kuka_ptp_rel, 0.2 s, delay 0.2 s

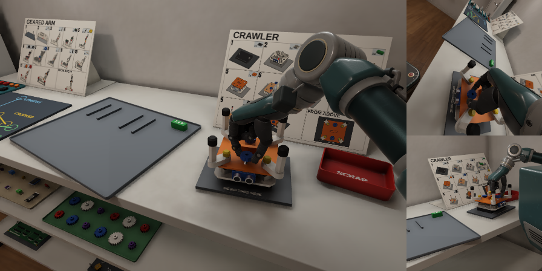R joints 88 38 -74 92 113 -77 -40, 519 -22 88, -1 0 -100, -7 100 0, 11, tips 16 29 124, 15 64 125, 7 45 63, -10 43 56, -22 42 51. Torso joints 555. Camera 171 -230 377, 62 59 -53, 68 -73 -1

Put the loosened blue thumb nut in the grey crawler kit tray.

PTP_REL {A1 3.05, A2 -0.44, A3 0.71, A4 1.18, A5 -1.31, A6 0.54, A7 8.17}
GRIP(0.0)
